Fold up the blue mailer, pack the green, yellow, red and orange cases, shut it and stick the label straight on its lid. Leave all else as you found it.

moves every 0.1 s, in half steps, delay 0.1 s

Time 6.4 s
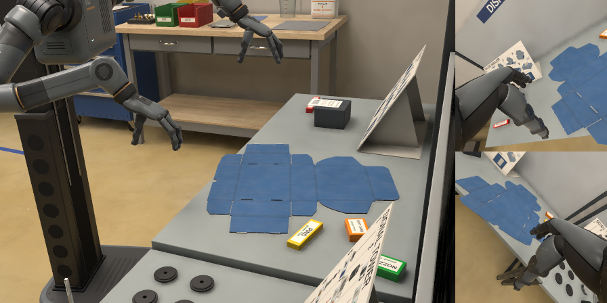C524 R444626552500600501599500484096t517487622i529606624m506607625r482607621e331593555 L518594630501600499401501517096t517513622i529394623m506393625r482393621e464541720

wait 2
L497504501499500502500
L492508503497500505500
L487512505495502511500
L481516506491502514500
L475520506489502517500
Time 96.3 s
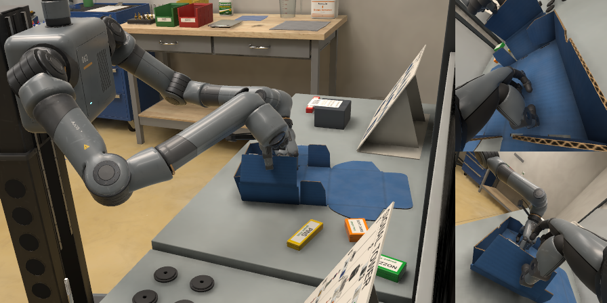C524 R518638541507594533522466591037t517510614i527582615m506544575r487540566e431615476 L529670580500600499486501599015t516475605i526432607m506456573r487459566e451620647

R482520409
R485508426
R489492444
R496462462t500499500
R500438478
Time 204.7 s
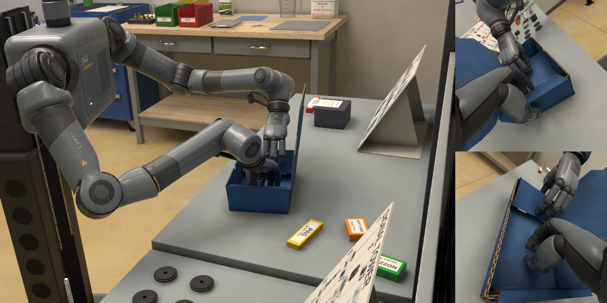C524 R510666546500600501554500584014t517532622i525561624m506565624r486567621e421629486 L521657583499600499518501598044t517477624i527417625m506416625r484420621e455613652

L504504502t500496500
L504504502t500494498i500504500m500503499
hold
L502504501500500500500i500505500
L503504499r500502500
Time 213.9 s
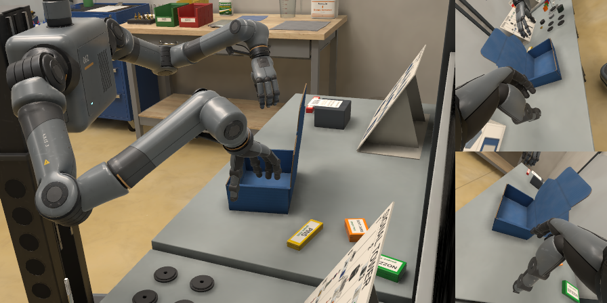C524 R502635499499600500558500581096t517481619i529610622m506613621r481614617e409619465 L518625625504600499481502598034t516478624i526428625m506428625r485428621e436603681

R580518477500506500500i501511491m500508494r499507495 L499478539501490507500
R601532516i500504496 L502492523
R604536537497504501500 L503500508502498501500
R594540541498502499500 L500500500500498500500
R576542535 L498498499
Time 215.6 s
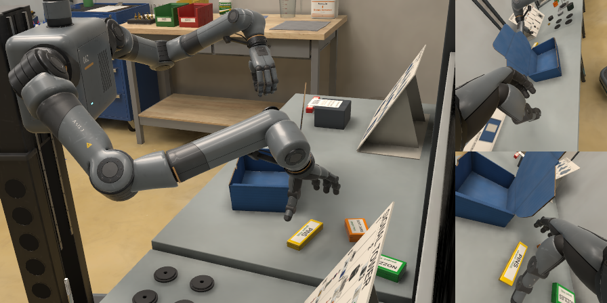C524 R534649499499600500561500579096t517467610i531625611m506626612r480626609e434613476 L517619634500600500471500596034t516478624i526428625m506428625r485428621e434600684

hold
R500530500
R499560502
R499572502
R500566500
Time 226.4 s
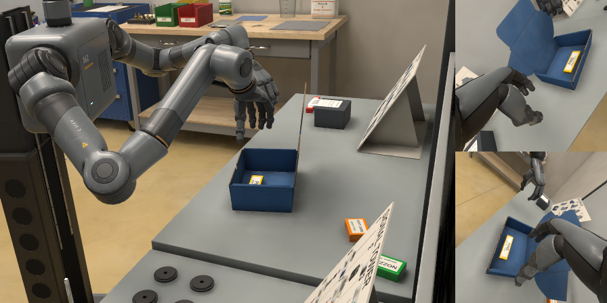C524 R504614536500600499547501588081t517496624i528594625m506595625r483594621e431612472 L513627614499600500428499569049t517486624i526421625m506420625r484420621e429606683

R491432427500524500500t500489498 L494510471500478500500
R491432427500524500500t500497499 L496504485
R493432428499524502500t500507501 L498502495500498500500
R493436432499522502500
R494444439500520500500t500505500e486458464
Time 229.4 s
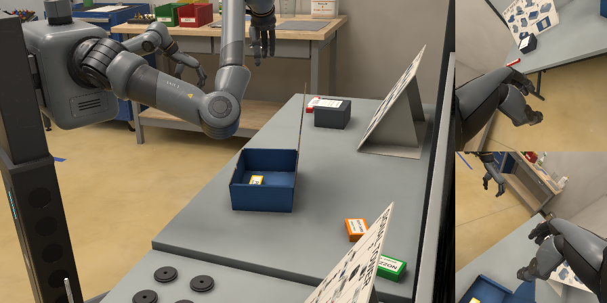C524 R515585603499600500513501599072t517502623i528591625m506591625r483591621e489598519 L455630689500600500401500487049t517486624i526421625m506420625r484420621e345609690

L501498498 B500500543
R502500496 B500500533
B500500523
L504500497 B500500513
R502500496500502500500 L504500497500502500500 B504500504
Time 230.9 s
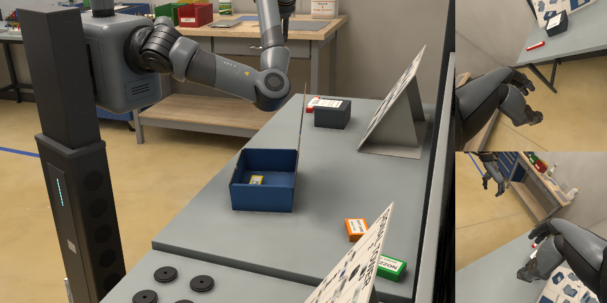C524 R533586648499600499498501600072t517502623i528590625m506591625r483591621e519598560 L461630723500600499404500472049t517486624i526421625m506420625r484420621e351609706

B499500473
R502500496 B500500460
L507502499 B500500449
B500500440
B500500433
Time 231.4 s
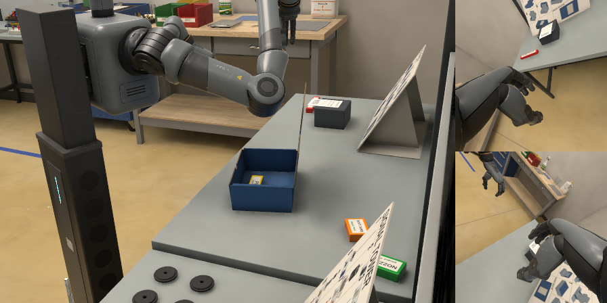C524 R537585632499600499509501600072t517502623i528590625m506591625r483591621e514598547 L474630715500600500401500483049t517486624i526421625m506420625r484420621e363610710

R497498496 B500500428
R499500497 L501498498 B500500425
R501500498 L503500499 B500500424
B500500425
B500500429
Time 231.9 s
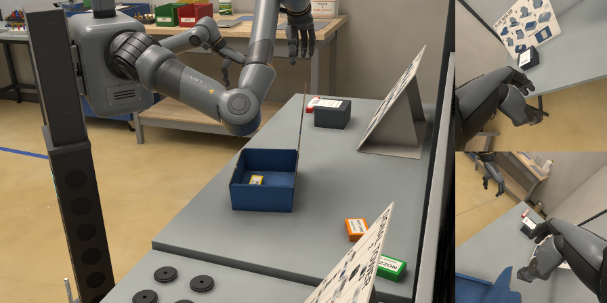C524 R541585593499600500535501594072t517502623i528590625m506591625r483591621e497598517 L503629690500600500401500510049t517486624i526421625m506420625r484420621e396610716

B500500435
B500500443
L499500502 B500500454
R500500504 B500500465
L498500504 B500500477
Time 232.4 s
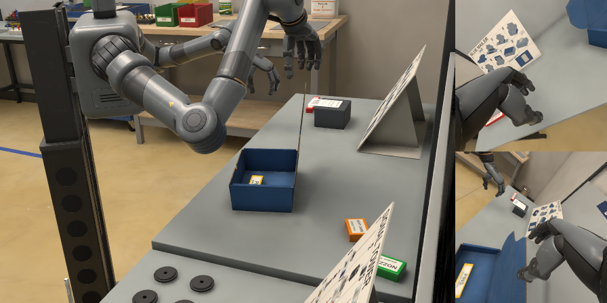C524 R537585560499600500556500583072t517502623i528590625m506591625r483591621e476598497 L522629663500600500406500533049t517486624i526421625m506420625r484420621e425610713

B500500490
R500500504 L498500504
hold
hold
hold
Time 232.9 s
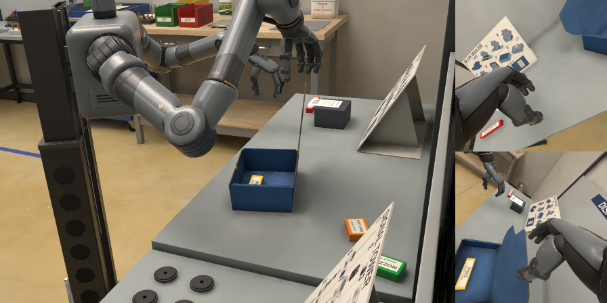C524 R535585555499600500560500580072t517502623i528590625m506591625r483591621e472598494 L525630658500600500407500537049t517486624i526421625m506420625r484420621e429609712

hold
R507508477499500497500 L515504520503500499500
R516516452495500496500 L534508545508500497500
R526524428495500493500 L550512566512500494500
R533530414495500493500 L562514579514500494500
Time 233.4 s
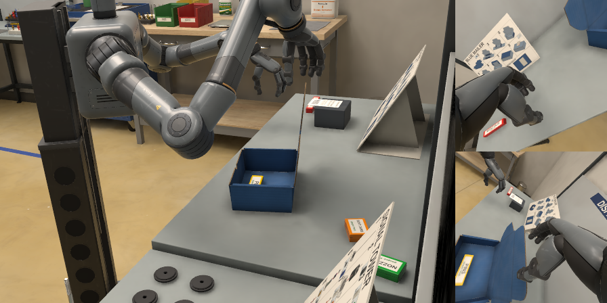C524 R537587550501600499559501580072t517502623i528590625m506591625r483591621e470598492 L528630663501600502407500537049t517486624i526421625m506420625r484420621e430609712

R535532406493500492500 L567516586516500494500
R532532407492500489500 L568518589516500494500
R529534407492500489500 L568518589514500494500
R532536407494500490500 L568518589515500492500
R531544408494500490500 L568518589517500493500
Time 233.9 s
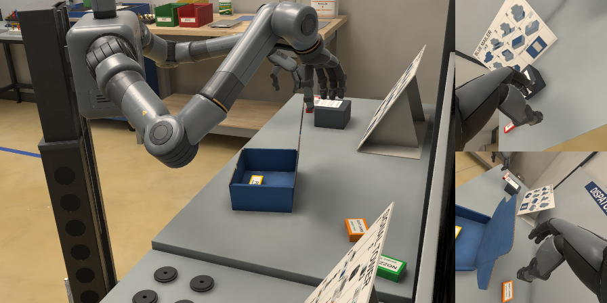C524 R546596525509599493559500581072t517502623i528590625m506591625r483591621e461600487 L547635687506599516407500537049t517486624i526421625m506420625r484420621e437605712

R529552412491500491500 L568518589517500493500
R529558416491502491500 L567516586515500492500
R527566422492502489500 L565516585515500492500
R525570425494500490500 L561520581
R525572425494500490500 L555524569
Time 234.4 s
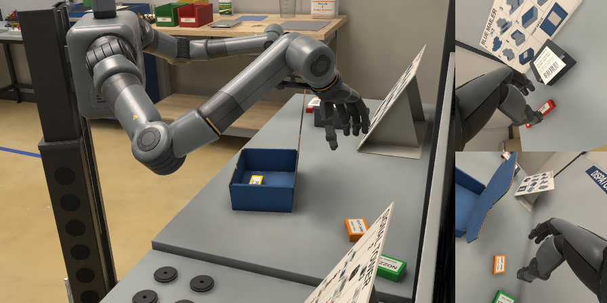C524 R555611500518597486560500580072t517502623i528590625m506591625r483591621e455603485 L565640711512595529407500537049t517486624i526421625m506420625r484420621e449601708

R524572427492500489500 L539530548
R522572426491500491500 L521532526
R522570426495500493500 L508520511
R522570431496500494500 L501506503
R521568439
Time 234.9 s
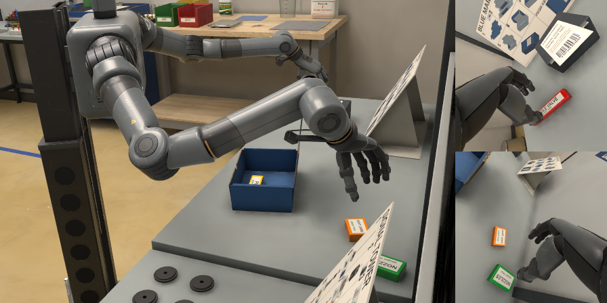C524 R563632478526595481559500580072t517502623i528590625m506591625r483591621e455606486 L575647723513594530407500537049t517486624i526421625m506420625r484420621e460599701

R518562449
R512552466
R506540483
R503520495
hold
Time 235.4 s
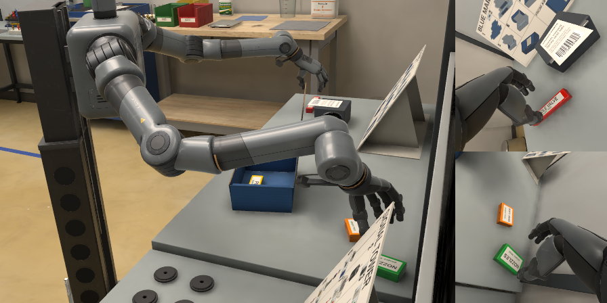C524 R566647467527594480559500580072t517502623i528590625m506591625r483591621e459606489 L574647723513594531407500537049t517486624i526421625m506420625r484420621e459599701

hold
hold
hold
R499530502 L502528501
R499560502 L502558501
R499572502 L501574498502502501500
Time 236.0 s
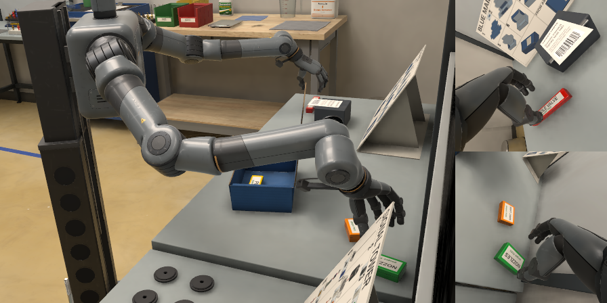C524 R566649467527594480560500580072t517502623i528590625m506591625r483591621e460607489 L574649723513594531407501537049t517486624i526421625m506420625r484420621e460600701

R502568501500498500500 L501570498
R500552500 L498554499
R497532501 L498532499
R498514499498500499500 L498514499
L498504499
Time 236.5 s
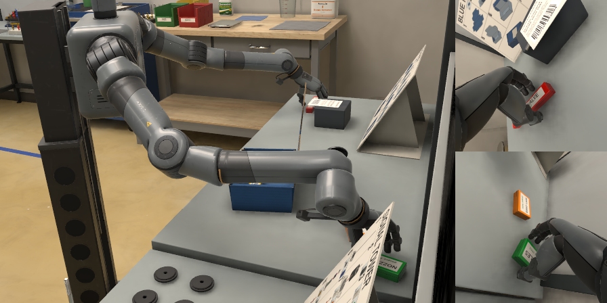C524 R566665468527594480559500581072t517502623i528590625m506591625r483591621e462610493 L575665723513594531407500538049t517486624i526421625m506420625r484420621e462604695

hold
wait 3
Rt500507500i500495500m500495500r500495500 Lt500495500i500505500m500505500r500505500
hold
Rt500507500m500495500r500495500 Lt500495500i499505500m500505500r500505500
Rt500506500i500495500m500495500r500495500 Lt500496500i499506500m500505500r500505500
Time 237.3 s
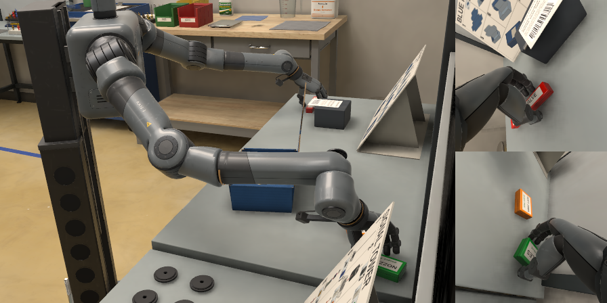C524 R566666468527594480559501581063t517507623i527587625m506587625r484588621e462610493 L574665723513594531407500538043t517483624i526424625m506424625r485424621e462604695

Rm500495500r500495500 Lt500496500i499506500m500505500r500505500
Rt500505500i500495500m500495500r500495500 Lt500496500i499506500m500505500r500505500
Ri500495500m500495500r500495500 Lt500496500i499506500m500505500r500505500
Rt500504500i500495500m500495500r500495500 Lt500496500i499506500m500505500r500505500
Ri500495500m500495500r500495500 Lt499496500i499506500m500505500r500505500
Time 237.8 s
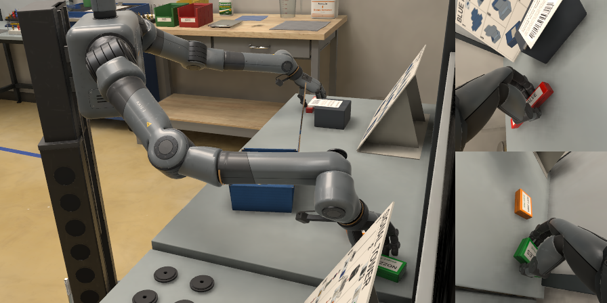C524 R566666468527594480559501581050t517514623i527580625m506580625r484580621e462610493 L574665723513594531407500538029t517477624i525432625m506431625r485431621e462604695

Rt499500500i500499500m500499500r500494500 Lt499495500i499507500m500505500r500505500
Rt501515498i499493499m500497499 Lt499500500i500501499m500505500r500505500
Rt502530494i499485497m500493498 Lt500497500i500504499m500501500r501506500
Rt504539488i498479495m500489497 Lt502483495i499510496m500503498r501506500
Rt503537489 Lt504468489i499518494m500507497
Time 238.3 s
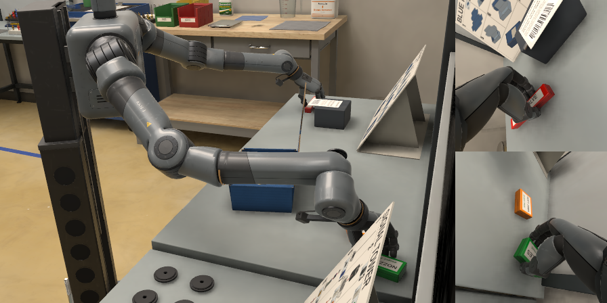C524 R566666467527594480559501581045t517516623i526578625m506578625r485574621e462610493 L574665723513594531407500538024t516477624i525437625m506437625r486439621e462604695

Rt504538488i498476495m500486497r500496500 Lt505460483i498523491m500510495r500506498
Rr500495500 Lt505462484r501507497
Lt505462484i498524490m500512495
Ri498477494m500486496
Rr500493498
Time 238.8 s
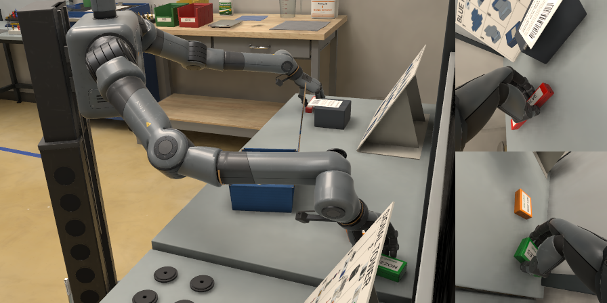C524 R566666468527594480559500581044t516517623i526577625m506578625r485573621e462610493 L574665723513594531407500538020t517473623i525437625m506437624r486441621e462604695

hold
hold
L502500501e502492505
Le499480515
Rt505539487r500495499 Le499472520
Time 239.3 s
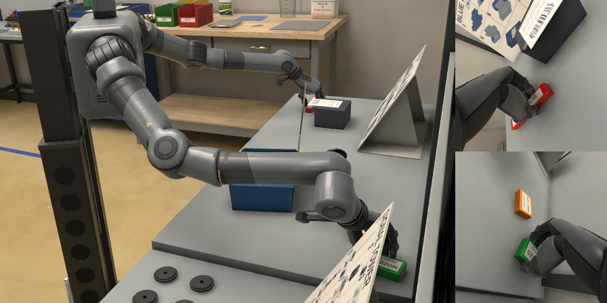C524 R566666468527594480559500581044t517517624i526577625m506577625r485573621e462610493 L574665723513594531407500538020t517473624i525438625m506437624r486441621e462603696

L500500500e500468518
Le503468517
Le505468513
Le506468512
Le507466508
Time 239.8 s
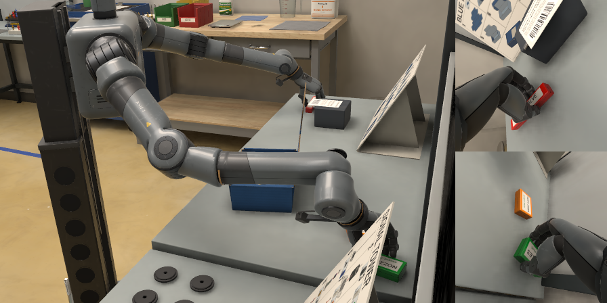C524 R566666468527594480559501581044t517517624i526577625m506577625r485573621e462610493 L575665723513594531407500538020t517473624i525438625m506437624r486441621e463595700

Le509466504
Le510468503
Le512468499
Le513468495
Le514470494
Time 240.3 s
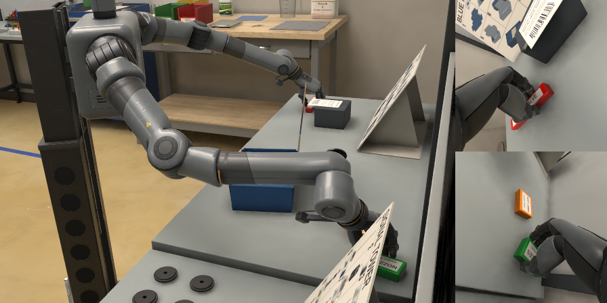C524 R566666467527594480559501581044t517517624i526577625m506577625r485573621e462610493 L575665723513594531407500538020t517473624i525438625m506437624r486441621e466586701

Le515472492
Le517474488
Le519474485
R499492502 L500490500e513472491
R497468501 L499466497e502460505
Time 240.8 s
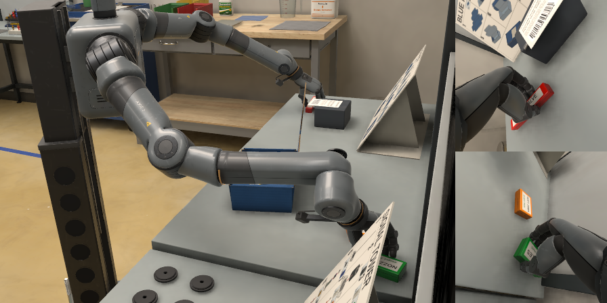C524 R566666468527594480559501581044t517517624i526577625m506577625r485573621e462610493 L575665723513594531407500538020t517473624i525438625m506437624r486441621e470578699

R490440502500502500500 L495440487e495434515
R471420506500506500500 L484424464
R455422510500510500500 L475428450
R456446508501512498500 L472456453e490422497
R463472509502514501500 L474488456e478474518
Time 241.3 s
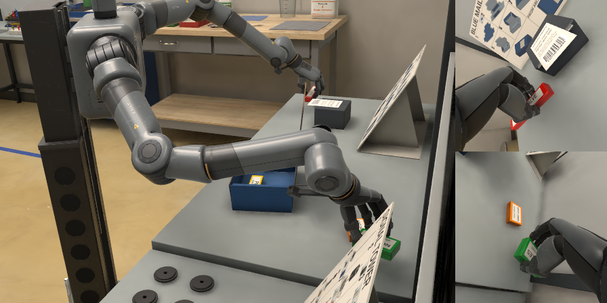C524 R560651469526594478562501578044t517517624i526577625m506577625r485573621e452611487 L572650716513594531407500538020t517473624i525438625m506437624r486441621e469557700

R467480513502514501500 L480500459e466504534
R465478512500512500500 L483496465e468512533
R456478512500514500500 L481488457498498499500
R435472515500524500500 L467482431
R414464523500530500500 L458478408500498500500
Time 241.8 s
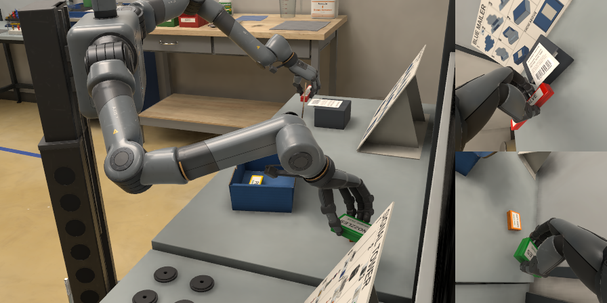C524 R550644472523594475572501569044t517517624i526577625m506577625r485573621e438613484 L567648705512594531407500537020t517473624i525438625m506437624r486441621e462555707

R404458524500532500500e408522507 L455476400500496500500
R404456524500534500500 L456480399500496500500
R406460524502534501500 L458482399500496500500e498490499
R406460524501534503500 L458482399499496502500e505488494
R405460523499534502500 L458482399499496502500m500510496r501507497e512492490
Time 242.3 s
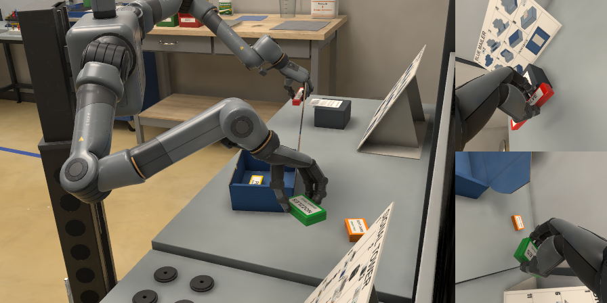C524 R524633478515594470590500544044t517517624i526577625m506577625r485573621e414618487 L555642678512594532406501534020t517473624i525438625m506437624r486441621e456554710

R412462522499532502500 L459484407500496500500e515490487
R443476517501522503500 L472488438
R474490507501510503500 L487496472
R488496503499504502500 L496500485
R489494504500504500500 L495498487
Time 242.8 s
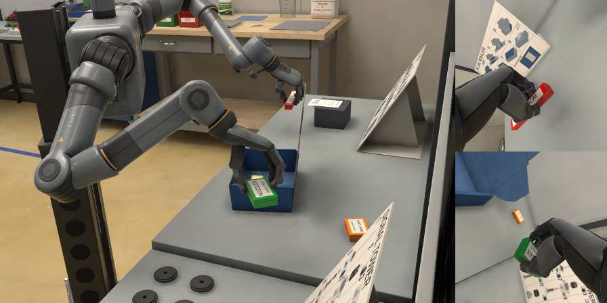C524 R506625483507594467598500522044t517517624i526577625m506577625r485573621e400620491 L546638658511594532405501531020t517473624i525438625m506437624r486441621e459552708

R487492505500506500500 L494496486
R484492506 L492494485500498500500
R488484492495506497500e514530527 L492496485
R491468469488512492500e578598596 L494496486
R487476476492512494500e639628658 L495498487
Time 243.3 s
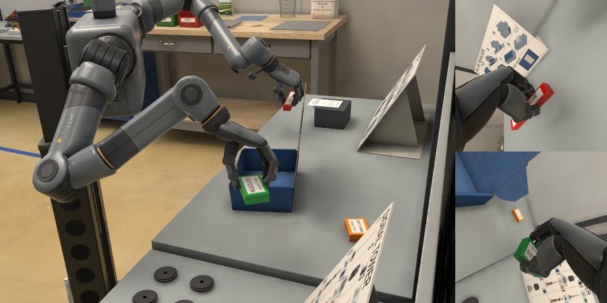C524 R502623482507594465598499517044t517517624i526577625m506577625r485573621e400623495 L544637654511594532405500530020t517473624i525438625m506437624r486441621e460552707

R485508522506502505500e672598695 L495498487
R486514538509498509500e671546685 L495498487
R489500523502502505500e635504639 L494498486
R486496511500504504500e603482603 L492496485500498500500
R483496507501506503500e606462607 L489494477
